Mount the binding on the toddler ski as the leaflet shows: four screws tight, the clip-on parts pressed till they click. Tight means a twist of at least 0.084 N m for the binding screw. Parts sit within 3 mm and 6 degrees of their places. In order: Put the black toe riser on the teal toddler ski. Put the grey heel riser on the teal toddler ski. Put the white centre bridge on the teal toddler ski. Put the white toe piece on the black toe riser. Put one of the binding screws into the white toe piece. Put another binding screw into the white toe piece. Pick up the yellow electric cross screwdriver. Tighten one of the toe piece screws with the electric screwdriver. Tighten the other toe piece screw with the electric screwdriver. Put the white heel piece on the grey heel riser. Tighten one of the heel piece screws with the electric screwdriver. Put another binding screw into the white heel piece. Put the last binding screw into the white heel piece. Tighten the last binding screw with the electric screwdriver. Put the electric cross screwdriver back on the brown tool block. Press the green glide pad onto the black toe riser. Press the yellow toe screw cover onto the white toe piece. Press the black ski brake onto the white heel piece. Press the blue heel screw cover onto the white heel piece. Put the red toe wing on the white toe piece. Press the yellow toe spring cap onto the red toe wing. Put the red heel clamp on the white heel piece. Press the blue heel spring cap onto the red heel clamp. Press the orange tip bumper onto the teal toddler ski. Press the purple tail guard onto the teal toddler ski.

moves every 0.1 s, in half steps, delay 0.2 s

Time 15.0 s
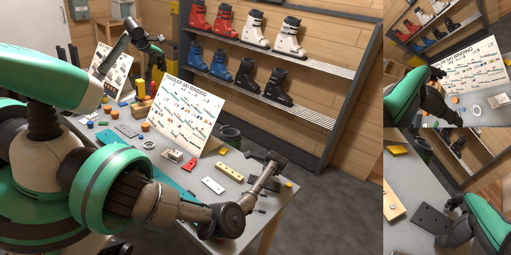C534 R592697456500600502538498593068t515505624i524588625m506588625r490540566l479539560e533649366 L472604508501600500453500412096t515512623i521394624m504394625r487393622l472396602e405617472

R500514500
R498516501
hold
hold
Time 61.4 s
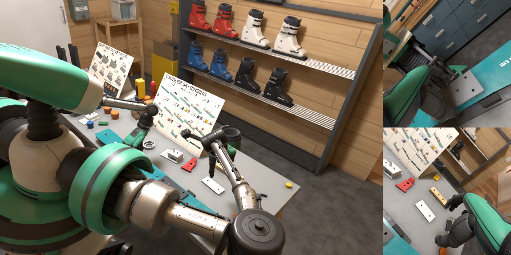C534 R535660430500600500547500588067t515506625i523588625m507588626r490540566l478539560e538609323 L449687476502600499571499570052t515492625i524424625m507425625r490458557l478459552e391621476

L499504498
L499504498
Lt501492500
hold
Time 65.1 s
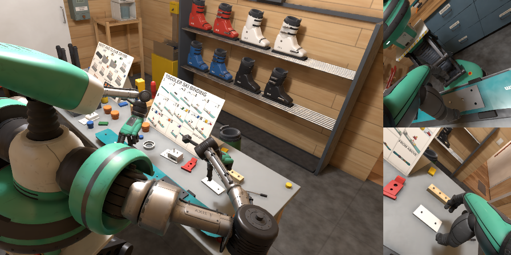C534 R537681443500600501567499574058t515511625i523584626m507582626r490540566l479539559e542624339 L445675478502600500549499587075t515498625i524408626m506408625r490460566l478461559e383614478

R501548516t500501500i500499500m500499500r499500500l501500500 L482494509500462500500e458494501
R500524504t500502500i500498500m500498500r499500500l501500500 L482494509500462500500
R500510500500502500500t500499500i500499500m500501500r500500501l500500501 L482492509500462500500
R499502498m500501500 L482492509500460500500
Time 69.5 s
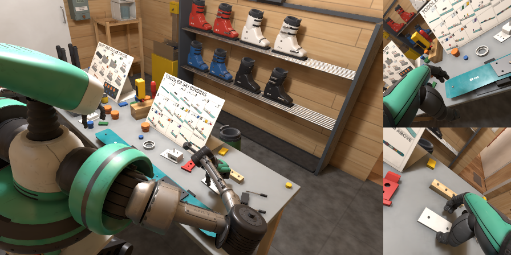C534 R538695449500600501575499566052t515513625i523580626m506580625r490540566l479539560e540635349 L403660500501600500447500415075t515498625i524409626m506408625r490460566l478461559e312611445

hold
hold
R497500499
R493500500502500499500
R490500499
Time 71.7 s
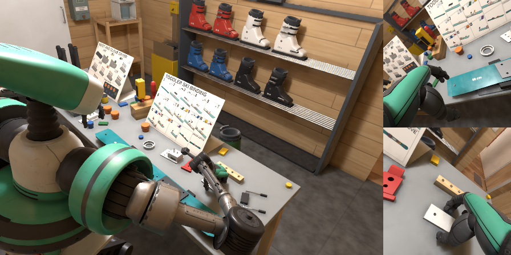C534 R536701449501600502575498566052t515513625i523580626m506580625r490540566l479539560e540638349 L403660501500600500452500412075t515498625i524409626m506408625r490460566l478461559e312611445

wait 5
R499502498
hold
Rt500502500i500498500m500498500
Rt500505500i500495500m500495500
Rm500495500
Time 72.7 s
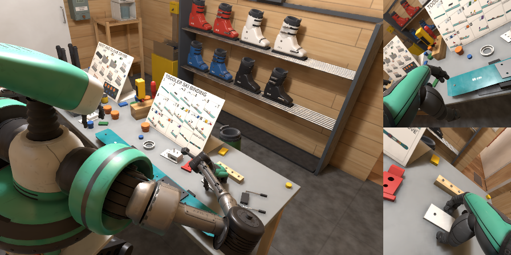C534 R536701449501600502575498566052t515514625i523580626m506580625r490540566l479539560e539638349 L403660501500600500452500412075t515498625i524409626m506408625r490460566l478461559e312611445

Rt500505500i500495500m500495500
R503502501t500505500i500495500m500495500
Rt500505500i500495500m500495500
Rt500505500i500495500m500495500
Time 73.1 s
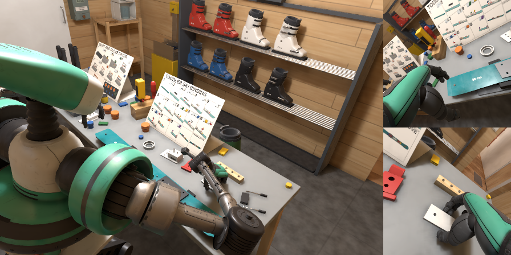C534 R536701449501600502575498566043t515516625i523574626m506574625r490540566l479539560e539638349 L403660501500600500452500412075t515498625i524409626m506408625r490460566l478461559e312611445

Rt500506500i500494500m500495500
Rt500502500i500499500m500499500
Rt500506499i500498499m500498499r500500499l500500499
Rt501510498i500497499m500497499r500500497l501500497
hold
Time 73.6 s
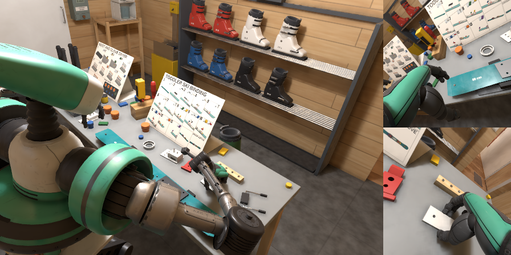C534 R536701449501600502575498566038t515517625i523570626m506570626r490540566l479539560e540638349 L403660501500600500452500412075t515498625i524409626m506408625r490460566l478461559e312611445

Ri500496499m500496499r500500497l501500497
Rt500509499r500500497l500500497
Rr500500497
R500502500r500500497l500501498
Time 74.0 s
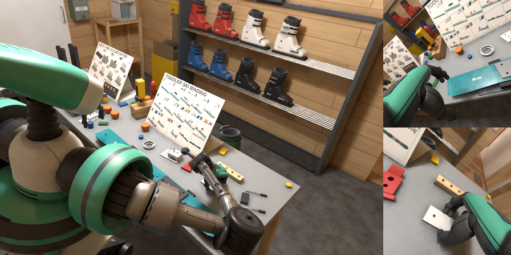C534 R536701449501600502575498566036t515518624i524569625m507570626r490540563l479539556e540638349 L403660501500600500452500412075t515498625i524409626m506408625r490460566l478461559e312611445

hold
R500500500
R500496500r500501498l500501498
R500492500
R500486500
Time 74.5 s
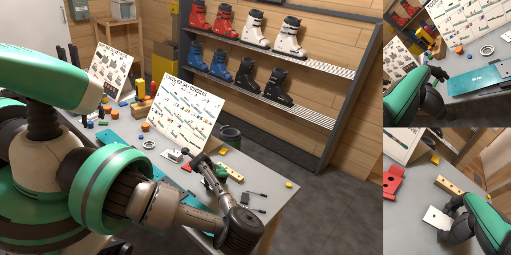C534 R536701449501600502575498566036t515518625i524569625m507570626r490540560l479540554e540638349 L403660501500600500452500412075t515498625i524409626m506408625r490460566l478461559e312611445

R500482500t501509499r500501499
R500486500
hold
hold
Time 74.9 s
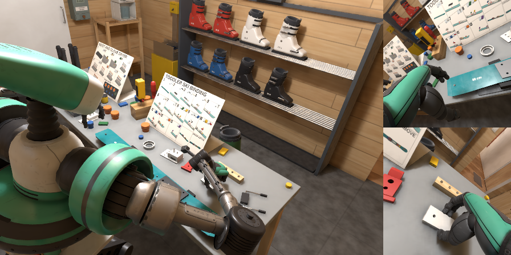C534 R536698449501600502575498566036t515518625i524569625m507570626r490541558l478541552e540637349 L403660501500600500452500412075t515498625i524409626m506408625r490460566l478461559e312611445

R500484500
R496466500
R482448502
R466440503500498500500
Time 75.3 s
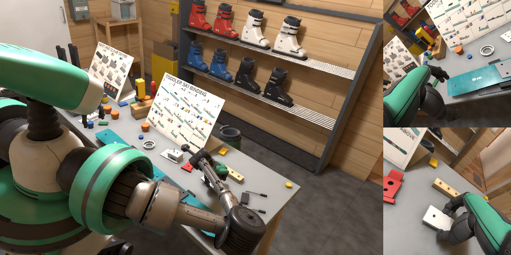C534 R536696449501600502575498566036t515518625i524569625m507570626r490542557l478541552e540637349 L403660501500600500452500412075t515498625i524409626m506408625r490460566l478461559e312611445

R442450506
R420470508498498501500
R409484510
R408490511498498501500e487526554
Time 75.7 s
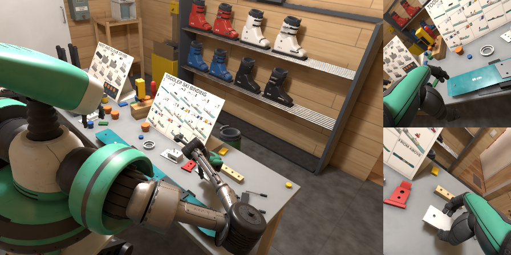C534 R527685450501600502574498567036t515518625i524569625m507570626r490542557l478541552e540636351 L403660501500600500452500412075t515498625i524409626m506408625r490460566l478461559e312611445

R408494511498498501500e484526557
R407494510498498501500e479528561
R407494510498498501500
R407494510498498501500
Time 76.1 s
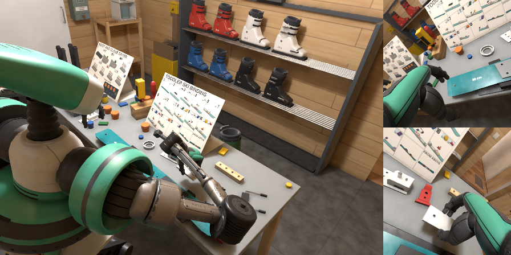C534 R508683452500600501574499568036t515518625i524569625m507570626r490542557l478541552e538641361 L403660501500600500452500412075t515498625i524409626m506408625r490460566l478461559e312611445

R408494511
R408494511498498501500
R417494510
R429498507500498500500e466514550
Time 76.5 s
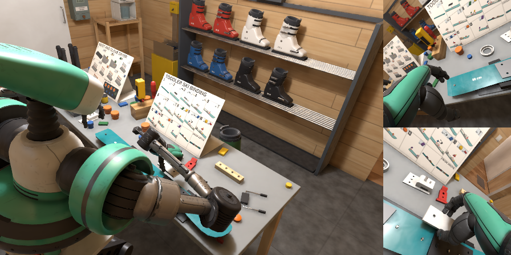C534 R488682454500600501573499569036t515518625i524569625m507570626r490542557l478541552e531648375 L403660501500600500452500412075t515498625i524409626m506408625r490460566l478461559e312611445

R453510504
R478518502
R493514500
hold
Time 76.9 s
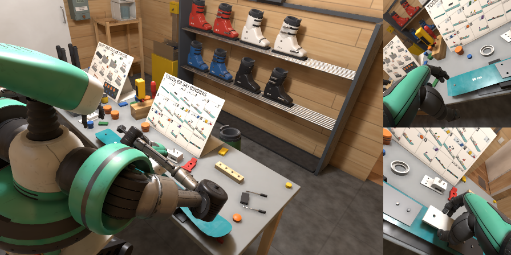C534 R475683456500600501572499569036t515518625i524569625m507570626r490542557l478541552e523652385 L403660501500600500452500412075t515498625i524409626m506408625r490460566l478461559e312611445

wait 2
R497500499
R493500500499500503500
R491500501
R493502500
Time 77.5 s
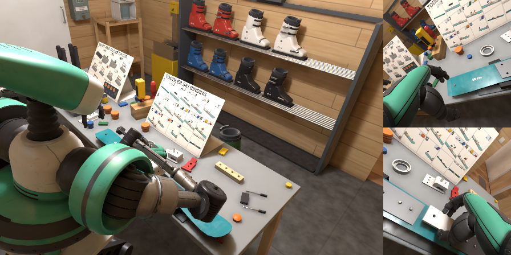C534 R475684455500600501572500569036t515518625i524569625m507570626r490542557l478541552e523653385 L403660501500600500452500412075t515498625i524409626m506408625r490460566l478461559e312611445

R496508500
R498510501
R500512500
R500512500
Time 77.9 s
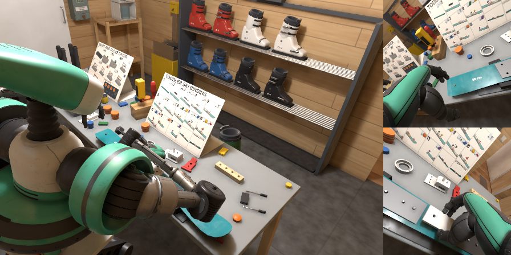C534 R473685456499600500572501569036t515518625i524569625m507570626r490542557l478541552e522653386 L403660501500600500452500412075t515498625i524409626m506408625r490460566l478461559e312611445

R500512500
R500510500
R502510499
R502508499
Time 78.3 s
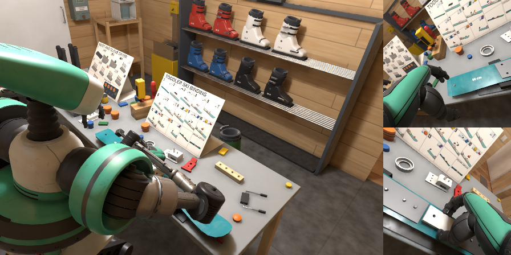C534 R473687456499600500572501570036t515518625i524569625m507570626r490542557l478541552e522654385 L403660501500600500452500412075t515498625i524409626m506408625r490460566l478461559e312611445

R500506500
R500506500
R500506500
R500504500t502509498i499496499m499495498
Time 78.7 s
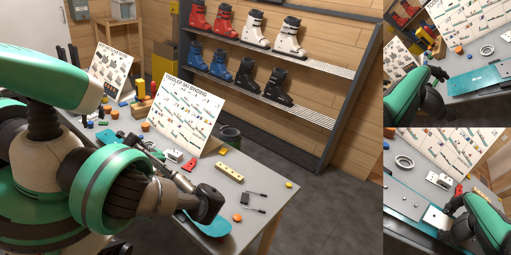C534 R473689456499600500572501569036t515518625i524569625m507570626r490542557l478541552e522655385 L403660501500600500452500412075t515498625i524409626m506408625r490460566l478461559e312611445

R499504498
hold
hold
R500500500
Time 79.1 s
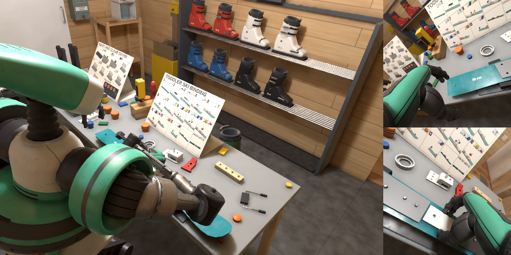C534 R473690456499600501572500569036t516518624i524569625m506569625r490542557l478541552e521655384 L403660501500600500452500412075t515498625i524409626m506408625r490460566l478461559e312611445

hold
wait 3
Rt500510499m500496499
Rt500506500i500498500m500498500
Rt500501500i500499500m500499500
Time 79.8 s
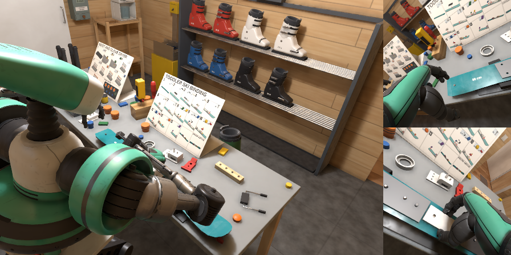C534 R473690456499600500572500570036t516518624i523569625m506569625r490542557l478541552e521655384 L403660501500600500452500412075t515498625i524409626m506408625r490460566l478461559e312611445

Rt500499500i500501500m500501500
Rt500499500i500502500m500502500
Rt500498500i500502500m500502500
Rt500497500i500503500m500503500
Rt500492500i500509500m500511500r500500502l500500502
Rt500491499i500510500m500514500r500500504l500499504
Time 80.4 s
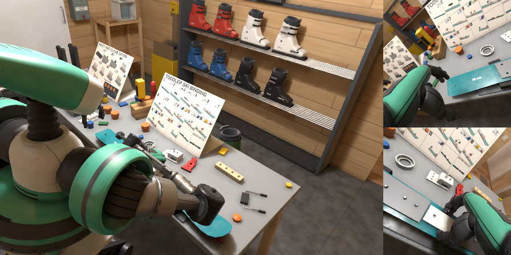C534 R473690456499600500572501570040t516516624i524571625m506571625r490542557l478541552e521655384 L403660501500600500452500412075t515498625i524409626m506408625r490460566l478461559e312611445

Rt500493500m500514500r500499503l500499503
Rt499500500m500509500
R500496500t500503500m500501500r500500502l500500502
R500484500t500504500m500496500r500500502l500500503
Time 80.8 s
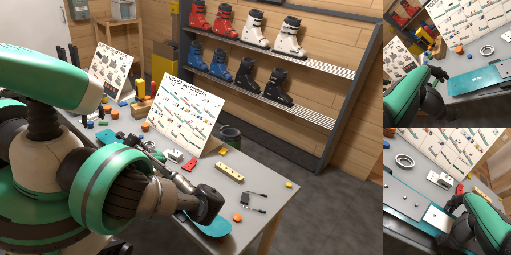C534 R473690456499600500572501569060t515508624i524581625m506584625r490541561l478540555e521655384 L403660501500600500452500412075t515498625i524409626m506408625r490460566l478461559e312611445

R500476500l500500502
R500476500r500500502l500500502
R500480500l501500501
Rr500500502
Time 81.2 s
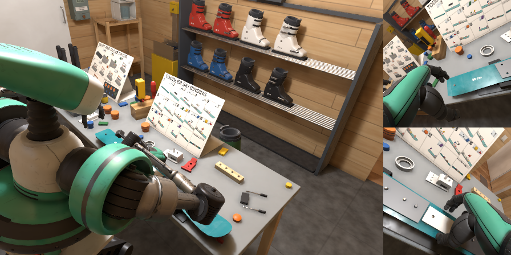C534 R473688456499600500572500570057t515511624i524582625m506584625r490541563l478540558e522654385 L403660501500600500452500412075t515498625i524409626m506408625r490460566l478461559e312611445

Rl501499501
Rr500499501
Rr500499501
R502492499
R503476498
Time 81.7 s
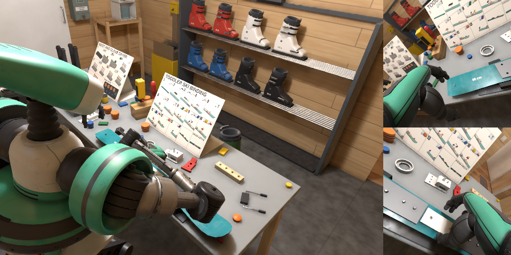C534 R473685456499600500572501570056t515511624i524582625m506583625r490541565l479539560e521654386 L403660501500600500452500412075t515498625i524409626m506408625r490460566l478461559e312611445

R516460492500498500500
R542452480500494500500
R569454470500490500500
R587462461501488497500e565456419
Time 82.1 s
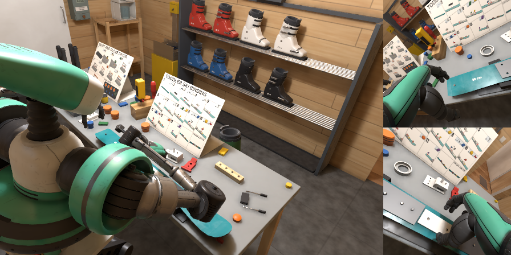C534 R474681455499600500572501570056t515511624i524582625m506583625r490540566l479539560e523653386 L403660501500600500452500412075t515498625i524409626m506408625r490460566l478461559e312611445

R595468459501486497500
R596470458499486498500
R596472458500486500500
R595472459500486500500
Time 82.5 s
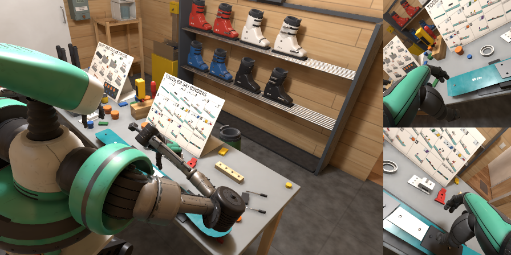C534 R491673448500600501566500576056t515511624i524582625m506583625r490540566l479539560e535644370 L403660501500600500452500412075t515498625i524409626m506408625r490460566l478461559e312611445

R595472459499486498500
R595472459499486498500
R595472459500486500500
R590472462502488499500
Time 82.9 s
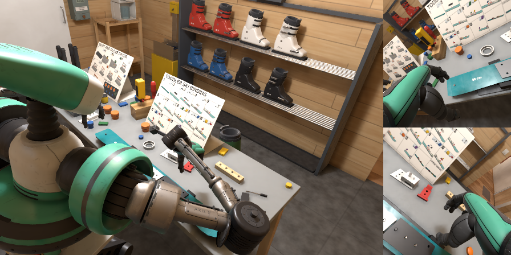C534 R511667439500600500557500582056t515511624i524582625m506583625r490540566l479539560e542630346 L403660501500600500452500412075t515498625i524409626m506408625r490460566l478461559e312611445

R578476467502490499500
R559484477500492500500
R536490486500494500500
R516494495
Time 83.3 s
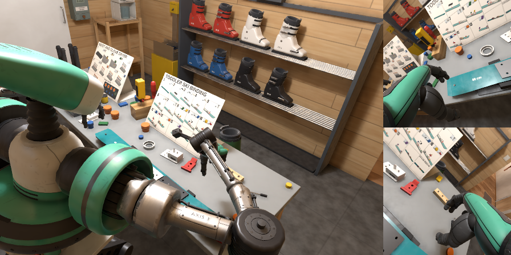C534 R530662431500600500550499587056t515511624i524582625m506583625r490540566l479539560e540612327 L403660500500600500452500412075t515498625i524409626m506408625r490460566l478461559e312611445

hold
hold
hold
B502506494
B507518482
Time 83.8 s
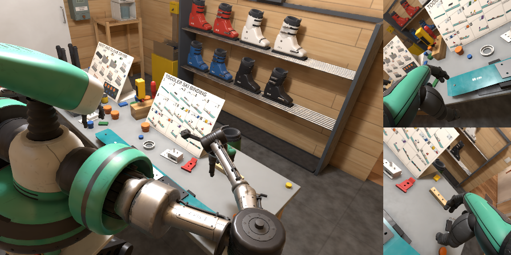C534 R535660430500600501547500588056t515511624i524582625m506583625r490540566l479539560e538608323 L403660501500600500452500412075t515498625i524409626m506408625r490460566l478461559e312611445

B513532468
B518543456
B522551447
R498500504 B524554443
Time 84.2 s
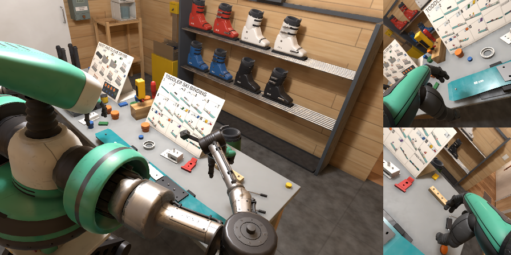C534 R533660428500600501551499586056t515511624i524582625m506583625r490540566l479539560e531608323 L405659506500600501448500415075t515498625i524409626m506408625r490460566l478461559e311611456

B523553444
B520548450
B516539460
B511526473
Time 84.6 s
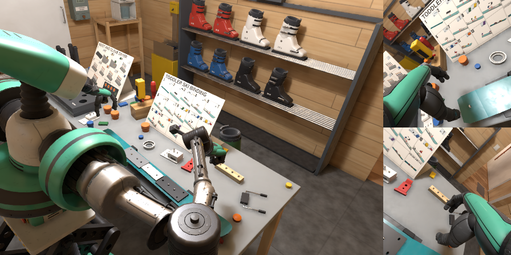C534 R526660430500600500564499577056t515511624i524582625m506583625r490540566l479539560e508608325 L412660527500600500435500424075t515498625i524409626m506408625r490460566l478461559e312611491

B505512487
hold
hold
hold
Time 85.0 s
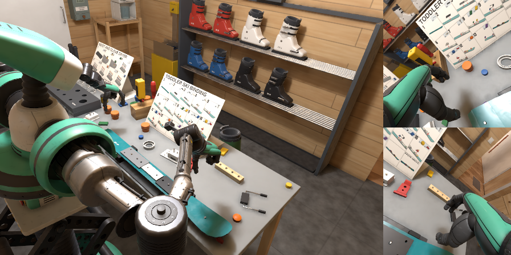C534 R523660431500600500571500571056t515511624i524582625m506583625r490540566l479539560e496608327 L417661537500600499429500430075t515498625i524409626m506408625r490460566l478461559e315611509

hold
hold
hold
hold
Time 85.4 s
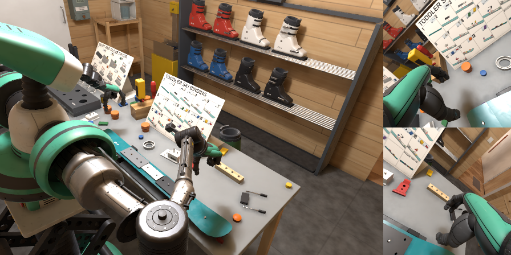C534 R523660430500600501571499571056t515511624i524582625m506583625r490540566l479539560e496608327 L417660536500600500429500430075t515498625i524409626m506408625r490460566l478461559e315611509

hold
hold
hold
L494492506500504500500t500498500i500501500m500501500
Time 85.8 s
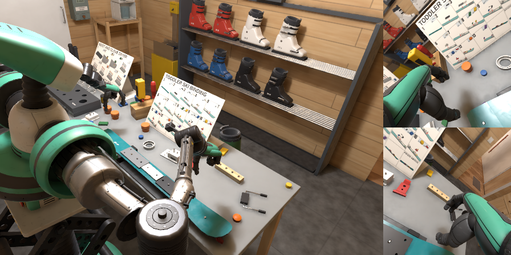C534 R523660430500600500571500571056t515511624i524582625m506583625r490540566l479539560e496608327 L417660536500600500429500430075t515498625i524409626m506408625r490460566l478461559e315611509

L488484510500512500500t500495500i500503500m500503500r500500498l501499498
L476494518500522500500t499500500i499500500m500501500r499500500l501500500
L466514524500530500500t500496500i500503500m500503500r500500499l500500499
L457524530500534500500t500501500i500501500m500501500r500500501l500500501
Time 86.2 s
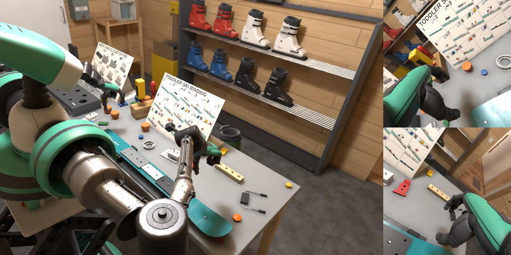C534 R523660430500600500571500571056t515511624i524582625m506583625r490540566l479539560e496608327 L416659537500600500426500432072t515496625i524410625m506409625r490460566l479461559e314611508

L455524533500538500500t500499500i500502500m500502500l500500501
L455524533500538500500t500497500i500501500m500502500
L457526532500538500500t500499500
L457526532500538500500t500498500i500501500
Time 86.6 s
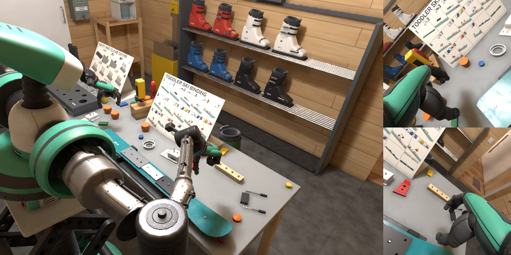C534 R523660430500600500571500571056t515511624i524582625m506583625r490540566l479539560e496608327 L408662543500600500412500452069t515495625i524411626m506411625r490460566l479461559e308611502

L455526533501538502500t500496500i500503500m500503500r500500497l500499498
L455524533501538502500t500500499i500501500m500501500r500500499l501500500
L457524532500538500500t500495500i500503500m500503500r500500499l500500499
L458524531500538500500t500501500i500501500m500501500r500500502l500500501
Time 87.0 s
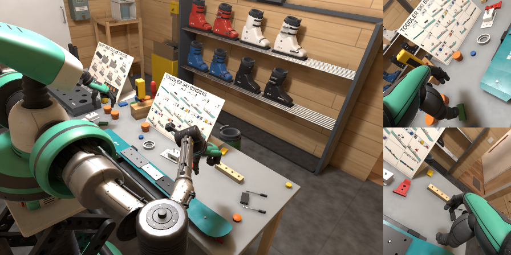C534 R523660430500600500571500571056t515511624i524582625m506583625r490540566l479539560e496608327 L399668549500600500403500477064t515492625i524413625m506413625r490460565l479461559e306611500

L457524532502538499500t500499500i500502500m500501500l500500501
L457524532501540502500t500501500
L457524532501540502500t500499500m500501500
L458524531500538500500t500496500i500502500m500503500r500500499l500500499
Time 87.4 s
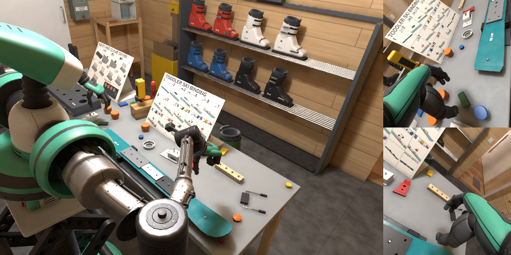C534 R523660430500600500571500571056t515511624i524582625m506583625r490540566l479539560e496608327 L390673556501600500400501505060t515490624i524415625m506415626r490460566l478461559e308611503

L457524532500538500500t500498500m500502500r500500499l501500500
L457524532501538502500t500496500i500502500m500502500
L458524531501538502500t500501500i500500499r500500501l500500501
L460524530500536500500t499500500i500501500
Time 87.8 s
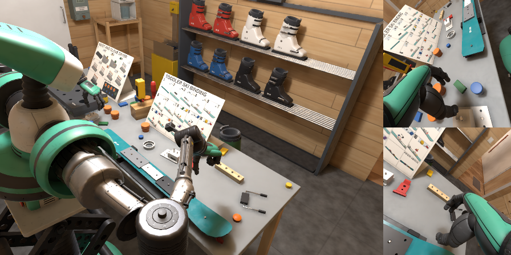C534 R523660430500600500571499571056t515511624i524582625m506583625r490540566l479539560e496608327 L381678563501600500405501532056t515488624i524417625m506417626r490460566l479461559e314612508

L463522528500532500500t500501500
L474526519501524502500
L486528509501514502500
L495518503
